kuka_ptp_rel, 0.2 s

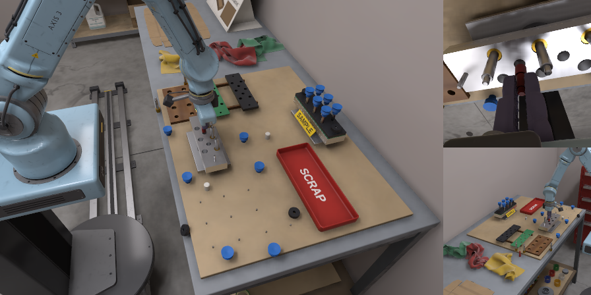R joints 5 37 11 122 -23 26 12, 485 24 104, 0 0 -100, 0 -100 0, 8. Torso joints 530. Base. Camera 368 -617 683, 18 66 -73, 96 -27 -2

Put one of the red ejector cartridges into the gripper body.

PTP_REL {A1 -0.05, A2 0.15, A3 -0.08, A4 -0.01, A5 0.00, A6 -0.17, A7 0.08}
GRIP(0.5)
